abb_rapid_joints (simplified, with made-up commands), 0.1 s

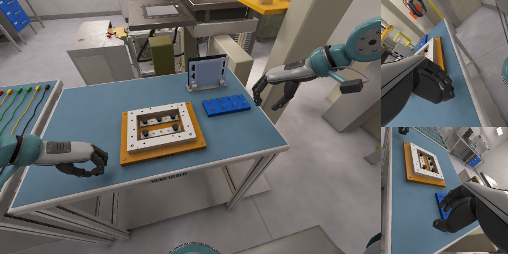R joints 87 85 -69 119 101 -60 -13, 447 -319 140, 3 2 -100, 70 71 3, 29, tips 15 24 125, 24 69 125, 7 69 125. L joints 107 68 -111 124 103 -41 -29, 406 192 42, 1 -4 -100, -26 96 -4, 15, tips 15 -30 125, 24 -60 126, 6 -61 125. Torso joints 256. Base. Head -14 50. Camera 164 -19 446, 63 -16 -76, -24 -97 0
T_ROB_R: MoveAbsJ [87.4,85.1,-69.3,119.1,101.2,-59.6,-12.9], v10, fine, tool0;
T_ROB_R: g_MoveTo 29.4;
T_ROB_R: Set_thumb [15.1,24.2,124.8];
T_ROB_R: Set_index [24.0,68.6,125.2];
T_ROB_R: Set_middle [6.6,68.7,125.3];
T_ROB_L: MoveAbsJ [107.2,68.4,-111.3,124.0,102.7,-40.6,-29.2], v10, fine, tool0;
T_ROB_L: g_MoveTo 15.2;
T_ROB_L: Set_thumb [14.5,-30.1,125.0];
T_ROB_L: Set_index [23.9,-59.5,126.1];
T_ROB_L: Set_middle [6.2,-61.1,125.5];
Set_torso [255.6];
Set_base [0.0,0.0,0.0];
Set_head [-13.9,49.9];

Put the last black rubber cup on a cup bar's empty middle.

T_ROB_R: MoveAbsJ [87.3,85.1,-69.3,118.9,101.3,-59.5,-13.1], v10, fine, tool0;
T_ROB_R: g_MoveTo 29.1;
T_ROB_R: Set_thumb [15.2,24.2,124.9];
T_ROB_R: Set_index [24.0,68.5,125.2];
T_ROB_R: Set_middle [6.6,69.0,125.5];
T_ROB_L: MoveAbsJ [108.5,65.8,-110.4,123.8,102.0,-41.5,-25.6], v150, fine, tool0;
T_ROB_L: g_MoveTo 0.6;
T_ROB_L: Set_thumb [15.3,-35.9,123.9];
T_ROB_L: Set_index [23.1,-55.6,125.0];
T_ROB_L: Set_middle [6.2,-58.9,124.6];
Set_base [0.1,-0.1,0.0];
